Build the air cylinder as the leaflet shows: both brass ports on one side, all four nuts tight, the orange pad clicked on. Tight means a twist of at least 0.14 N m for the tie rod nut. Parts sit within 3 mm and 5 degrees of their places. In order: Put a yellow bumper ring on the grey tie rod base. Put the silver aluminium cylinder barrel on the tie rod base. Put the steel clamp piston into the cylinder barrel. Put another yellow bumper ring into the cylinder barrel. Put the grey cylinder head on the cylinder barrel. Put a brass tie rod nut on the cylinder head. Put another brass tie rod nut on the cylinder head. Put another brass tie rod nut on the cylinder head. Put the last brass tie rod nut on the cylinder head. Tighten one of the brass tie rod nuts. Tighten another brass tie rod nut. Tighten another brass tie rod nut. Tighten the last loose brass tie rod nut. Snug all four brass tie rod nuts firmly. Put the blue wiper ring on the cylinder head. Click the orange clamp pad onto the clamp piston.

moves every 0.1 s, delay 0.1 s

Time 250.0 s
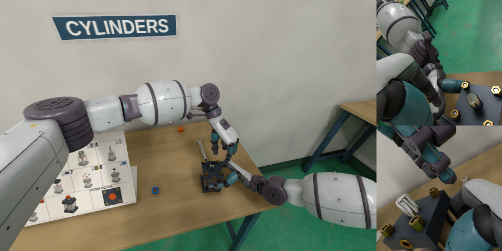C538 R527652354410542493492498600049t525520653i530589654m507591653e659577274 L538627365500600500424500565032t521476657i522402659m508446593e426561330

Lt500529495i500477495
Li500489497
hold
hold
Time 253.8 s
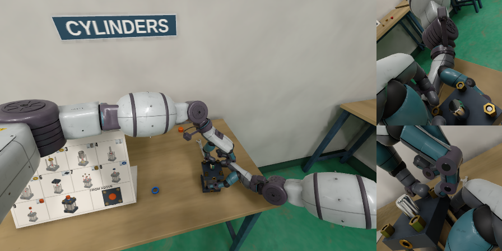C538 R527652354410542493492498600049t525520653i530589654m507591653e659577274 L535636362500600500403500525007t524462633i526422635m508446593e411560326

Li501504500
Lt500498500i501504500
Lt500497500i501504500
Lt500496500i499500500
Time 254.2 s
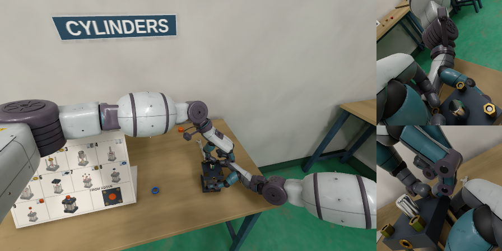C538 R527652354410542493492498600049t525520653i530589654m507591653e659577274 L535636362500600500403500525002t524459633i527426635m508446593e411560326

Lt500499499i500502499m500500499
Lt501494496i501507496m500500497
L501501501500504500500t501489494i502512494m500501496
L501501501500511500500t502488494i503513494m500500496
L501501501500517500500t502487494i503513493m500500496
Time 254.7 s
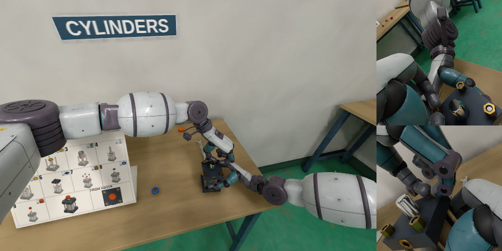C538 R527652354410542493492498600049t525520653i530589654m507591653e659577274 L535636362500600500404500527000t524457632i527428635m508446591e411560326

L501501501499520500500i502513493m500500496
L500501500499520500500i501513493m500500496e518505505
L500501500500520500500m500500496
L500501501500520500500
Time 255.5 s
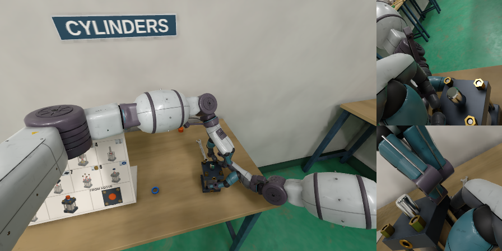C538 R527652354410542493492498600049t525520653i530589654m507591653e659577274 L535636362500600500431500572000t525457633i527428635m509446581e425565329

L500501500499520500500
L500502501500520501500e523496505
L501502501500520501500
L500502501500516501500
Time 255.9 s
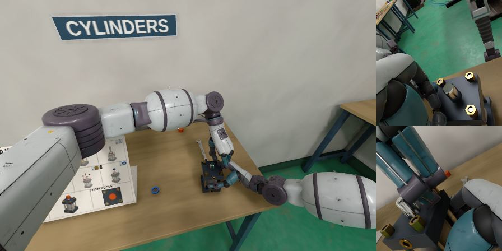C538 R527653354410542493492498600049t525520653i530589654m507591653e659577274 L535636361501600500453501589000t527457633i527428636m509445579e434565330

L500502501
Lt498486493i503514492m500499500
hold
hold
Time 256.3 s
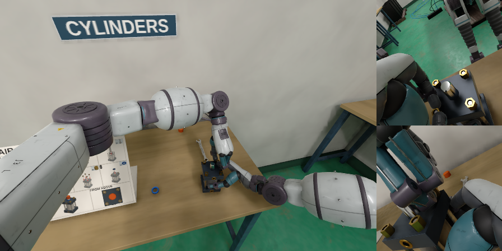C538 R527652354410542493492498600049t525520653i530589654m507591653e659577274 L535636361501600500466500594001t527457633i527428636m509445579e438565331

Lt499493497i501508496
Lt501500500i499500500m500501500
Lt500501500
Lt500501500i500499500
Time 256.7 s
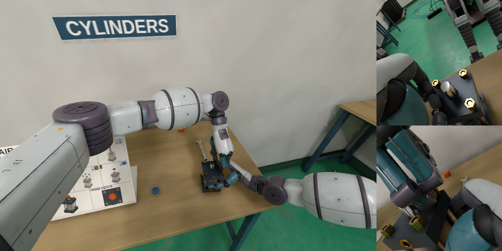C538 R527652354410542493492498600049t525520653i530589654m507591653e659577274 L535636361500600500466500594001t528458633i527428636m509444579e438565331

Lt500501500i500498500
Lt500502500
Lt499506500i499494500m500500501
Lt498508501i499493500m500501507
Lt497505500m500502509
Lt498500500m500501509
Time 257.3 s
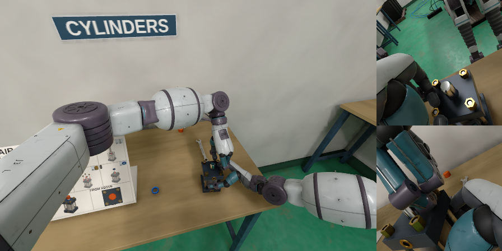C538 R527652354410542493492498600049t525520653i530589654m507591653e659577274 L535636361500600500466500594010t527464633i526422636m509445581e438565331

Li500498500m500499507
hold
Lm500499503
Li500501500
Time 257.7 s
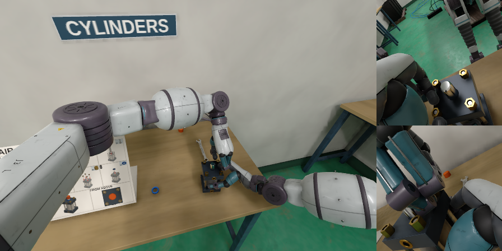C538 R527652354410542493492498600049t525520653i530589654m507591653e659577274 L535636361500600500466500594011t525464633i526419636m509446591e438565331

hold
hold
Lt499500500
hold
L500501501
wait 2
L500494501
L500486501
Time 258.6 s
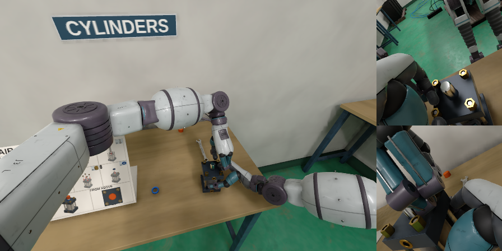C538 R527652354410542493492498600049t525520653i530589654m507591653e659577274 L535636361500600500466500594011t524464633i526420636m509445593e438565331

L500478501e496486502
L499477500500498500500e494485502
L497483498500494500500
L494493495499489500500
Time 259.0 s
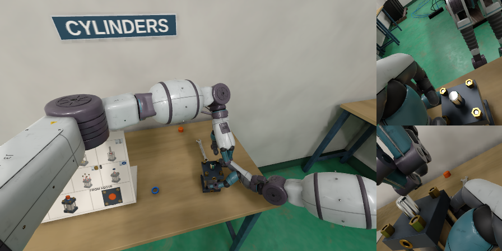C538 R527652354410542493492498600049t525520653i530589654m507591653e659577274 L535627360500600500464500593011t524464633i526420636m509445593e436560332

L491499492499485500500
L490500490500483500500
L489500490500481500500e465498492
L490501490499481499500e465498491
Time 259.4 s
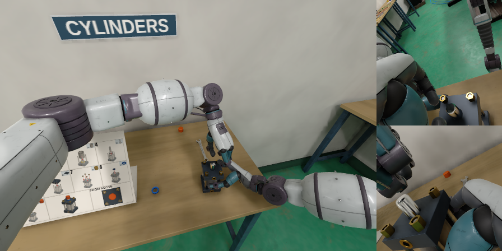C538 R527652353410542493492498600049t525520653i530589654m507591653e659577274 L531626357499600501445499584011t524464633i526420636m509445593e426560330

L489501490499481499500e465498490
L489502489499481499500e465499489
L489501490500481500500
L490501490500481499500
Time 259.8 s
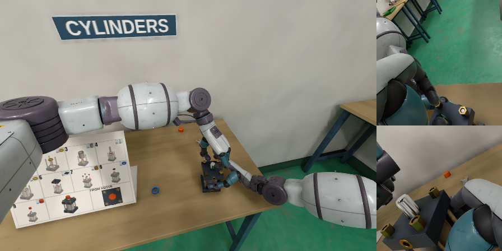C538 R527652354410542493492498600049t525520653i530589654m507591653e659577274 L527626352500600500425500566011t524464633i526420636m509445593e412558326

L490501490500482499500
L490501491499483499500
L492503494500486500500e479494491
L495507496500490500500e486496493
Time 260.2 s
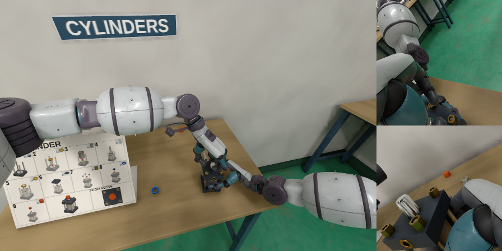C538 R527652354410542493492498600049t525520653i530589654m507591653e659577274 L523626348500600500411500545011t524464633i526420636m509445593e400557322

L498510498500494500500e492500496
L499510500e497504498
L499508501e499504499
Le499502500
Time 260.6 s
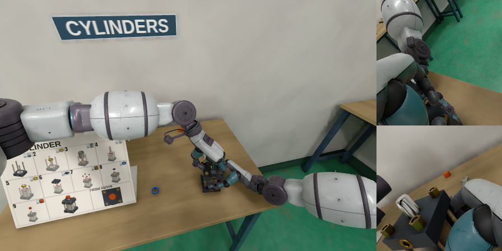C538 R527652354410542493492498600049t525520653i530589654m507591653e659577274 L521629346499600500407499538011t524464633i526420636m509445593e396556320

hold
hold
L501504501
L501509501
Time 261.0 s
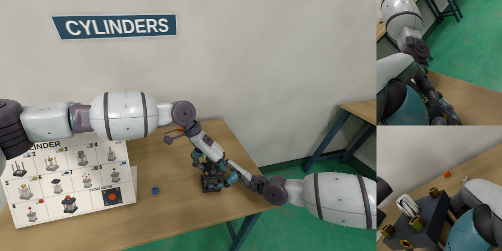C538 R527652353410542493492498600049t525520653i530589654m507591653e659577274 L521629346500600500408500538011t524464633i526420636m509445593e396557320

L501514501499499500500
L500515502
L500513501
L500509501e500502499
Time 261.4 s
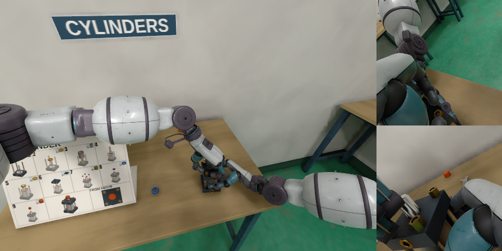C538 R527652353410542493492498600049t525520653i530589654m507591653e659577274 L522634346500600500407500537011t524464633i526420636m509445593e397559320

Le500499500
L501502501
hold
Lt500499500i500502500
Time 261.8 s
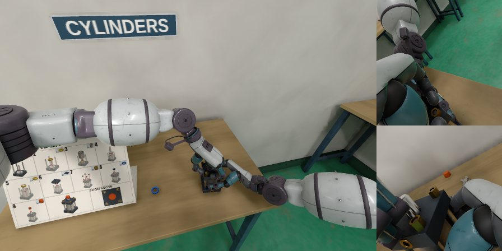C538 R527652353410542493492498600049t525520653i530589654m507591653e659577274 L522636346500600500407500537011t524464633i526420635m509445593e397560320

Lt500496500i500505500
hold
Lt500496500i500505500
Li500505500
Lt500502500i500505500
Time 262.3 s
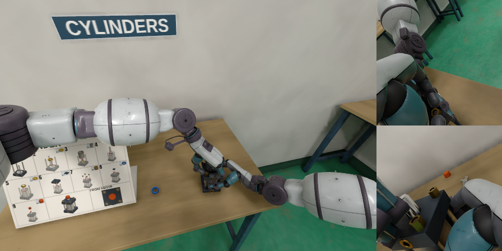C538 R527652353410542493492498600049t525520653i530589654m507591653e659577274 L522636346500600500407500537005t524460634i526425636m509445593e397560320

Li500505500
Lt500498499i500502499
Lt501491497i501507496m500500497
Lt502486494i503511493m500501496
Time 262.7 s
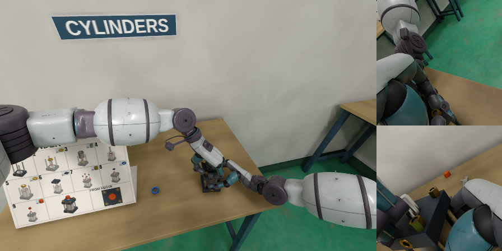C538 R527652353410542493492498600049t525520653i530589654m507591653e659577274 L522636346500600500407500537004t524461633i527429636m509445593e397560320

Lt502486494i503512493
Lt502486494i503514493m500500496
L500501501500501500500i501514493m500500496
L500501500500507500500m500500496
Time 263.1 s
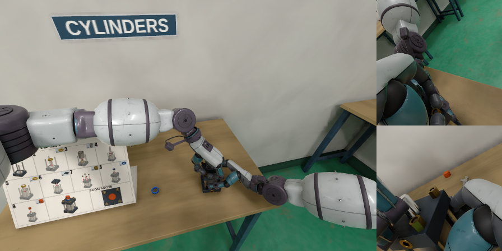C538 R527652353410542493492498600049t525520653i530589654m507591653e659577274 L522636346500600500407500537000t524458633i529430635m509446589e397560320

L500501500500514500500m500500496
L500501502500518500500
L501501501500519500500t502490495i502510494m500500496e516503507
L500501501500518500500t502489495i503511494m500500496
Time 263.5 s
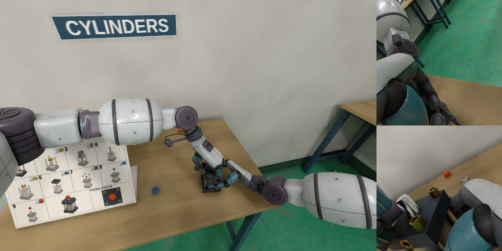C538 R527652353410542493492498600049t525520653i530589654m507591653e659577274 L522636346500600500413500549000t524458633i527430636m509446584e400563321

L500501501500518501500t502487494i503512493m500499497
L500501501499518501500t501487494
L500501501500519501500i501513492m500499499e519499507
L500501501500519501500t501486493
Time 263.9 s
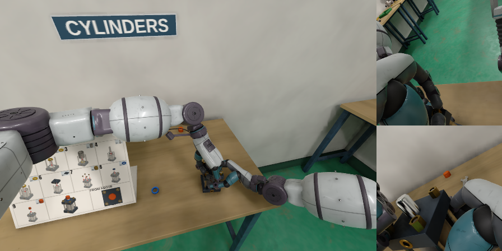C538 R527652353410542493492498600049t525520653i530589654m507591653e659577274 L522636346501600500430501572000t525458633i529430636m509445579e407564323

L500501501500518501500i501514491
L500501501500518500500
L500501501500517500500e518497507
L500501501500511501500
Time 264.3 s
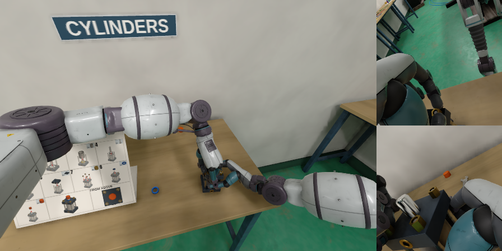C538 R527652354410542493492498600049t525520653i530589654m507591653e659577274 L522636346501600500448500586001t526458633i530430636m509445579e414565326

hold
L502501501500501501500
hold
Lt502490495i499511493
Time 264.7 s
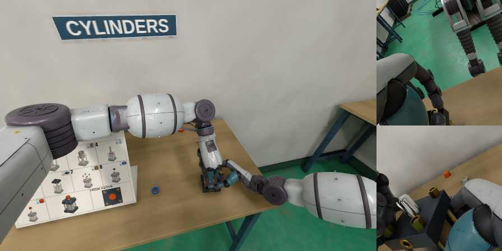C538 R527652354410542493492498600049t525520653i530589654m507591653e659577274 L522636346500600500460500592000t525458633i531431635m509445579e417563327

Lt500496498i499503498
Lt500501500i501500500
Li501499500
Lt500501500
Lt500501500i500498500
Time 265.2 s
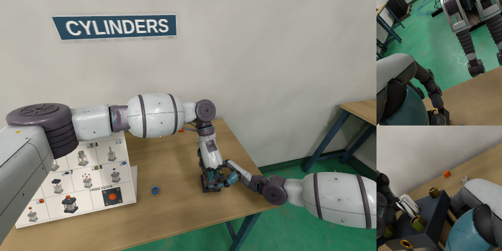C538 R527652354410542493492498600049t525520653i530589654m507591653e659577274 L522636346500600500461500592001t525459633i531430635m509445579e417563327

Lt499503500i500496500
Lt500507501i499491500m500501504
Lt499508502i497491500m500500507
Lt499504500m500500507
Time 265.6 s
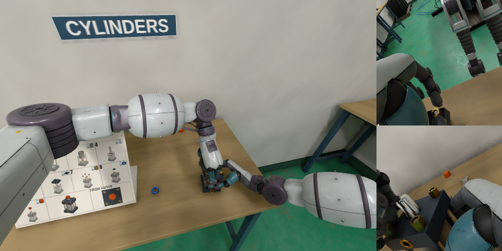C538 R527652354410542493492498600049t525520653i530589654m507591653e659577274 L522636346500600500460500592009t525464634i531423635m509445581e417563327

Lt500500499i497498500m500500508
Lt500499499i498500500m500500507
Li498500500m500501506
Lt500499500m500500503
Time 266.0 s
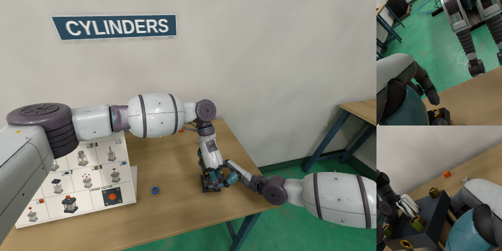C538 R527652354410542493492498600049t525520653i530589654m507591653e659577274 L522636346500600500460500592013t524466633i527420635m509445591e417563327

Lt500498500
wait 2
L500493501
L500485501
L500477502500499500500
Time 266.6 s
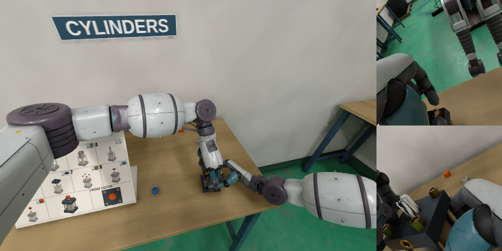C538 R527652354410542493492498600049t525520653i530589654m507591653e659577274 L522635346500600500460500592011t524464633i526420635m509445593e417563327

L500477502500498500500
L502483502500493500500e493490499
L503493501499488500500e490494498
L503500501499484500500e487498496
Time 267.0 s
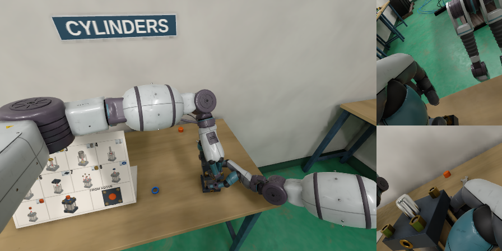C538 R527652354410542493492498600049t525520653i530589654m507591653e659577274 L522626346500600500456500590011t524464633i526420635m509445593e415559327

L503501502500482500500
L503500503500480500500
L504501501500480499500
L504501502500480499500e483497494
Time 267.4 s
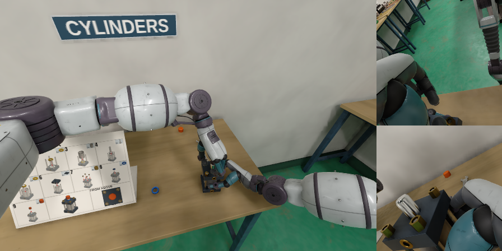C538 R527652354410542493492498600049t525520653i530589654m507591653e659577274 L524626346499600500436500576011t524464633i526420635m509445593e410558325

L504501502500480499500e484494494
L503500502500480499500
L504502501500480499500
L504501501500480500500
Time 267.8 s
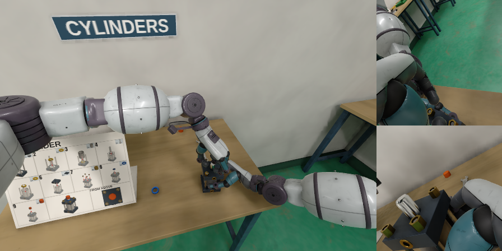C538 R527652354410542493492498600049t525520653i530589654m507591653e659577274 L525626346500600500417500555011t524464633i526420635m509445593e403556323

L504501502500480500500e488490495
L504500502500480499500e489487496
L503501502500480499500
L503502502500481500500
